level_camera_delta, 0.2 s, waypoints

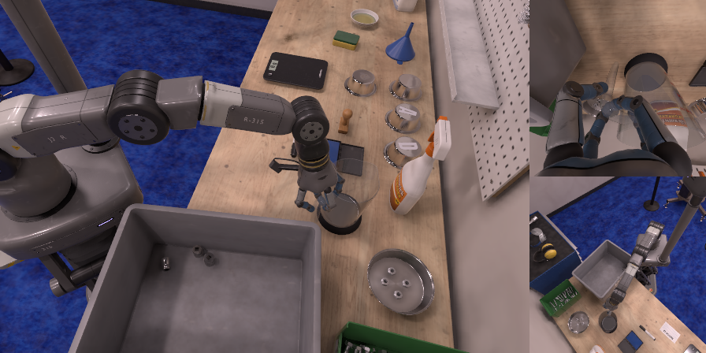R 144 620 362, 26 95 -16, 87 -16 47, 44, tips 0 -27 121, -5 0 115, 0 31 121, -15 0 121. Camera 1666, 2 82 57, 100 -3 0

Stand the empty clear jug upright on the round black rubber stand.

R500502500500500501552t500478501i550500508m500529501r469500503
